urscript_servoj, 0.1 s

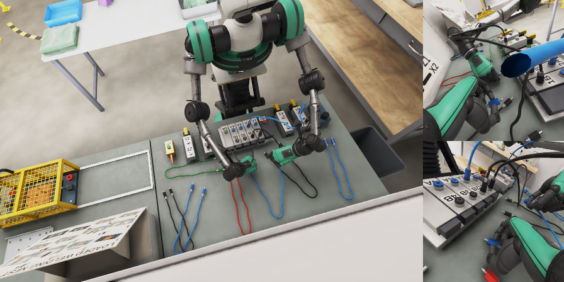R joints 53 18 -37 53 76 -99 -79, 496 -129 -1, -24 -5 -97, -23 97 1, 2, tips 18 34 106, 18 58 108, 6 43 68, -10 41 61, -21 40 55. L joints 58 12 -43 60 79 -88 -48, 516 12 69, -30 -3 -95, -11 99 0, 3, tips 17 -33 107, 18 -57 108, 7 -45 63, -10 -43 56, -22 -41 51. Torso joints 284. Base. Camera 832 -292 992, -46 3 -89, 25 96 -9
servoj([0.9173, 0.3057, -0.6479, 0.9258, 1.3278, -1.7240, -1.3848]) # right
rq_move(250) # right
set_thumb([0.018, 0.034, 0.106]) # right
set_index([0.018, 0.058, 0.108]) # right
set_middle([0.006, 0.043, 0.068]) # right
set_ring([-0.010, 0.041, 0.061]) # right
set_little([-0.021, 0.040, 0.055]) # right
servoj([1.0121, 0.2088, -0.7489, 1.0427, 1.3784, -1.5335, -0.8306]) # left
rq_move(248) # left
set_thumb([0.017, -0.033, 0.107]) # left
set_index([0.018, -0.057, 0.108]) # left
set_middle([0.007, -0.045, 0.063]) # left
set_ring([-0.010, -0.043, 0.056]) # left
set_little([-0.022, -0.041, 0.051]) # left
set_torso([0.284])
set_base([0.000, 0.000, 0.0000])

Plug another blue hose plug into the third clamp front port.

servoj([0.9203, 0.3095, -0.6445, 0.9358, 1.3302, -1.7320, -1.3765]) # right
rq_move(255) # right
set_thumb([0.019, 0.043, 0.102]) # right
set_index([0.020, 0.049, 0.104]) # right
set_middle([0.006, 0.044, 0.067]) # right
servoj([1.0118, 0.2095, -0.7488, 1.0445, 1.3783, -1.5334, -0.8297]) # left
rq_move(255) # left
set_thumb([0.017, -0.041, 0.104]) # left
set_index([0.020, -0.048, 0.102]) # left
set_ring([-0.011, -0.043, 0.056]) # left
set_base([0.000, 0.000, -0.0002])
